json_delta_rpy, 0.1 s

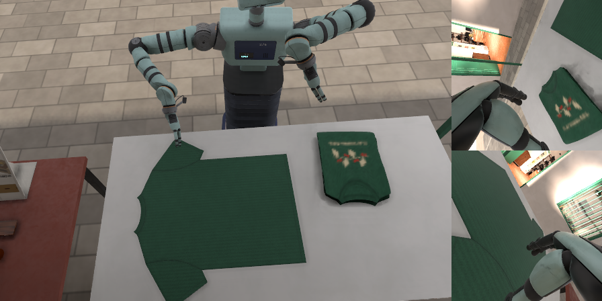R 496 -347 131, 23 -10 -97, 91 37 18, 81, tips 13 -10 103, 18 89 104, 3 90 105. L 449 219 414, -28 42 -86, -93 -34 14, 81, tips 13 10 103, 18 -89 104, 3 -90 105. Base. Camera 1216 -46 1284, -49 -6 -87, -5 100 -4

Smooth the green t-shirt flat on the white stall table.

{"right": {"position": {"x": -8.8, "y": -2.7, "z": -9.0}, "rotation": {"roll": 1.8, "pitch": 3.4, "yaw": -3.1}}}
